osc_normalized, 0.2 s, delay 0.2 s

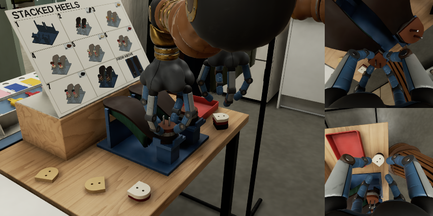R 359 -412 112, 1 0 -100, -57 82 -1, 64, tips 0 -42 179, 42 0 179, 0 42 179, -42 0 179. L 420 -153 120, 0 0 -100, -9 -100 0, 44, tips 0 31 179, 31 0 179, 0 -33 178, -31 0 178. Camera 59 504 529, 45 -78 -44, -87 -49 -1

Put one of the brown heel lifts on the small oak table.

[0.005, 0.004, 0.042, 0.000, -0.002, -0.020, 0.34, 0.000, 0.000, 0.000, 0.000, 0.000, 0.000, 0.000, 0.000, 0.000, 0.000, 0.000, 0.000, 0.000, 0.000, 0.000, 0.000, 0.000, 0.000, 0.70, 0.000, 0.000, 0.000, 0.000, 0.000, 0.000, 0.000, 0.000, 0.000, 0.000, 0.000, 0.000]
